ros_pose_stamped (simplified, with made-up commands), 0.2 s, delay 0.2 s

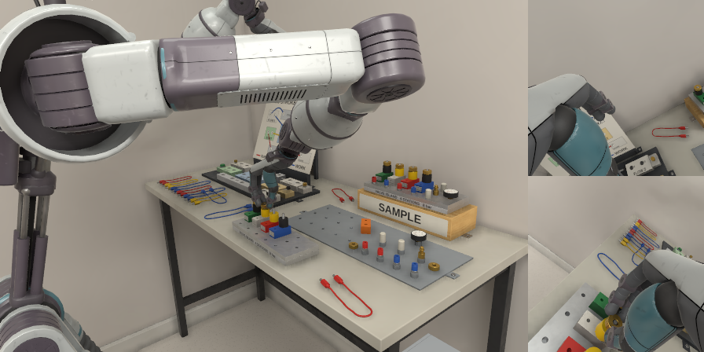R 561 38 949, 0 7 -100, -4 100 7, 15, tips 20 40 153, 34 75 154, 9 76 154. L 752 159 1325, 0 0 -100, -100 0 0, 119, tips 22 14 152, 30 -130 154, 6 -130 154. Camera -125 -869 1372, 58 76 -29, 78 -62 -7
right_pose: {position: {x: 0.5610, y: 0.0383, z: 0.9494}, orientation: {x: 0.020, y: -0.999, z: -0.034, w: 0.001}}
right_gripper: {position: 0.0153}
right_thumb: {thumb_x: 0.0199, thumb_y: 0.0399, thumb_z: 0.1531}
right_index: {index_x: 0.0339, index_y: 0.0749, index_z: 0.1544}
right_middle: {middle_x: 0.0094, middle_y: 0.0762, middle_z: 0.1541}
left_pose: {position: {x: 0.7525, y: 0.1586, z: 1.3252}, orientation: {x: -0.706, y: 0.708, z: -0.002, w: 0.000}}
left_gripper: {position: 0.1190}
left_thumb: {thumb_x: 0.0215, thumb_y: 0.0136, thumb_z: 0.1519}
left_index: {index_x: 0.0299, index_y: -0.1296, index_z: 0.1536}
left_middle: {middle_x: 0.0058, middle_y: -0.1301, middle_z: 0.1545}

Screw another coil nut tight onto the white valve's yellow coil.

right_pose: {position: {x: 0.5611, y: 0.0396, z: 0.9491}, orientation: {x: 0.101, y: -0.994, z: -0.034, w: 0.003}}
right_gripper: {position: 0.0171}
right_thumb: {thumb_x: 0.0199, thumb_y: 0.0387, thumb_z: 0.1532}
right_index: {index_x: 0.0338, index_y: 0.0759, index_z: 0.1543}
right_middle: {middle_x: 0.0094, middle_y: 0.0773, middle_z: 0.1541}
left_pose: {position: {x: 0.7522, y: 0.1591, z: 1.3254}, orientation: {x: -0.706, y: 0.708, z: -0.002, w: 0.001}}
